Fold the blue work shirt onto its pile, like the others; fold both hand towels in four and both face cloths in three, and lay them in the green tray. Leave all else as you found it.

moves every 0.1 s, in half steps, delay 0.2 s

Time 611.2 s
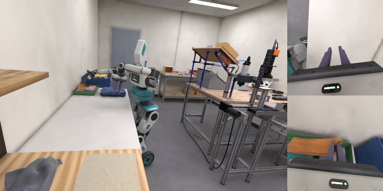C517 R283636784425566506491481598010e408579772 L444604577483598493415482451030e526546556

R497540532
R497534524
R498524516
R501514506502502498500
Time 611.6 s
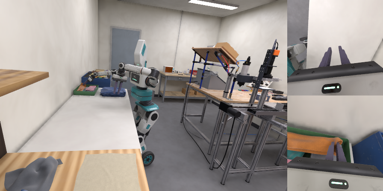C517 R283645792425566507492480598010e405586766 L444604577483598493415482451030e526546556

hold
R500500502
hold
hold
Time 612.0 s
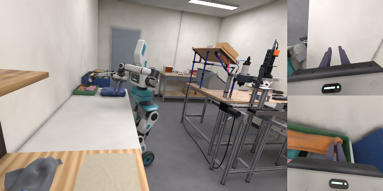C517 R283647793425566508493479598010e404588764 L444604577483598493415482451030e526546556

R500500502500500500500
hold
R498500500500500500530
hold
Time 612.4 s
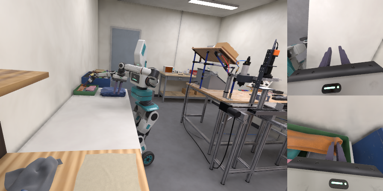C517 R283647793425566508492480598010e403588763 L444604577483598493415482451030e526546556

hold
hold
hold
hold
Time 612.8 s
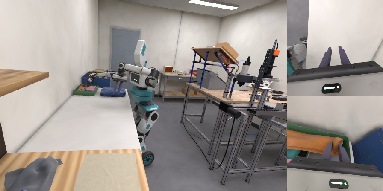C517 R283647793425566508492480598040e403589762 L444604577483598493415482451030e526546556

hold
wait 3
R504490501500498498500
R514478500499498496500
R526464502497500492500
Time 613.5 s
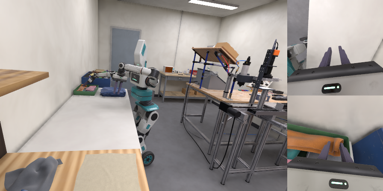C517 R283646793426566508492479597040e403588763 L444604577483598493415482451030e526546556

R536452501498500488500
R539446496496498485500
R541446494496498483500e524456532 Le498500500
R540448490496498483500
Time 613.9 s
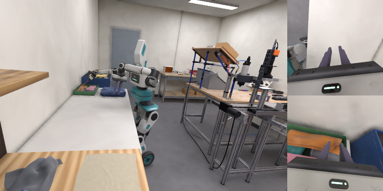C517 R290636793431572506490482598040e410578775 L444604577483598493415482451030e526546556

R539448483494498485500
R539448479494498485500
R541448480494498483500
R542450478494498483500
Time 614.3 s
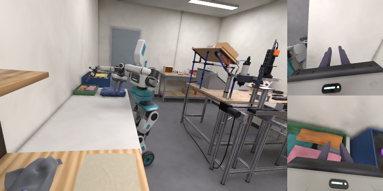C517 R299625790440580503487487598040e414571780 L444604577483598493415482451030e526546555

R544452478496500485500
R546454476496500485500
R546454472496498485500
R546454472496498485500
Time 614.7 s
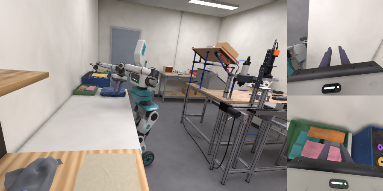C517 R309614785450586500485491598040e417568783 L444604577483598493415482451030e526546555

R546456472496498485500
R547458470496498485500
R547460468496498487500
R543466470496498487500
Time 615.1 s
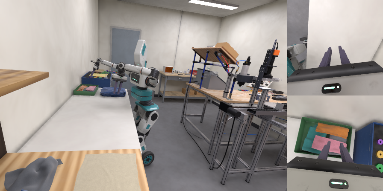C517 R319604780459591497483495598040e418565784 L444604577483598493415482451030e526546555

R531476478497500490500
R518484486497500493500
hold
hold
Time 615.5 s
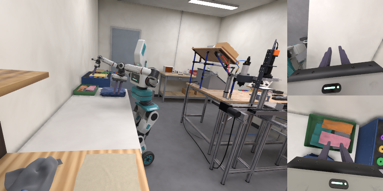C517 R326599775465594495483499598040e419564784 L444604577483598493415482451030e526546556

hold
R496512485508498501488
R490522468516498502500
R486532458521498505500
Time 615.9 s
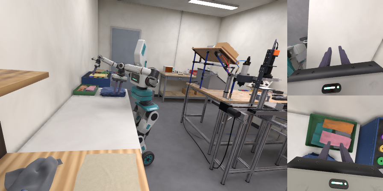C517 R326599774465594496482497598040e419564784 L444604577483598493415482451030e526546555

R483538449525496506500e490494488
R483542447525496506500
R483542449525496506500
R485546451527496506500
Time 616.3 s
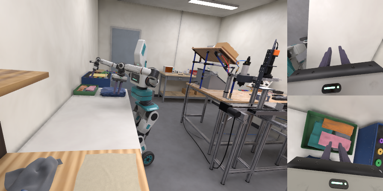C517 R323607763461591513481478596028e416563781 L444604577483598493415482451030e526546556

R485546451527496506500
R485548453528496502500
R484548457529496498500
R486548460527498494500
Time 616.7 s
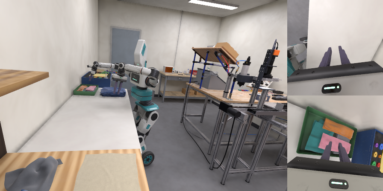C517 R319617752458585531479457588028e410562773 L444604577483598493415482451030e526546556

R488550460527500492500
R487552462528502490500
R487554464530500490500
R487556466530500490500
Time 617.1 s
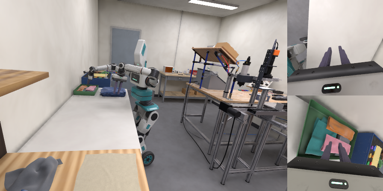C517 R316628744463579549476440577028e400563754 L444604577483598493415482451030e526546556

R487554468527500492500
R490542472521500493500
R495528481515500496500
R497514492506500499500
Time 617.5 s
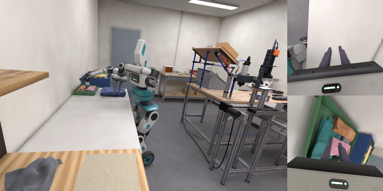C517 R314640736468569565471428563028e395572732 L444604577483598493415482451030e526546556

hold
hold
hold
hold
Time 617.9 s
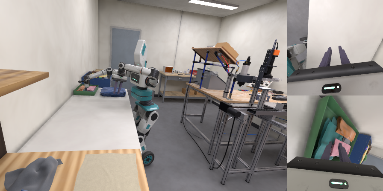C517 R313642735469568567471426561028e395574729 L444604577483598493415482451030e526546556

hold
hold
R498498502
hold
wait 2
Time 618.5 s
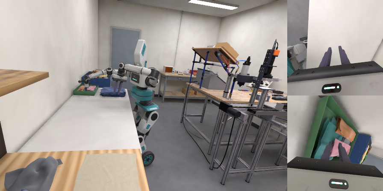C517 R313641736469568567471426561028e395574729 L444604577483598493415482451030e526546555

R500508502
R497516504502502500500
R495522507
R493524509502504500500
R492524515504504501500
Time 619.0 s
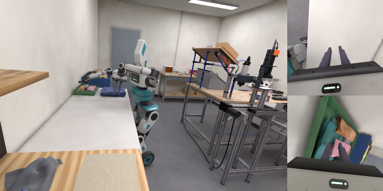C517 R313644736469567568472426561028e395577727 L444604577483598493415482451030e526546555

R491522517504504503500
R489516521502504502500
R488510525502504500500
R488506527
